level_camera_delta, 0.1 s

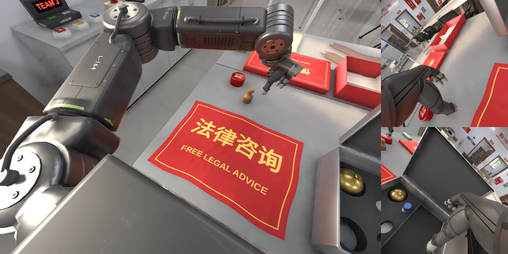R 536 210 -43, 0 100 0, 50 0 87, 81, tips 13 -10 103, 18 89 104, 3 89 105, -11 90 102, -24 88 86. L 257 314 368, 0 100 0, -86 0 -51, 51, tips 13 -8 105, 20 -71 105, 5 -71 105, -8 -34 55, -18 -33 50. Base. Head 30 55. Camera 1241, 0 82 57, 100 0 0

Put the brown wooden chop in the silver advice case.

R500500500500500500500 L485516558501493500500t500500500i500500500m500500500l500500500 B500500500 E499500
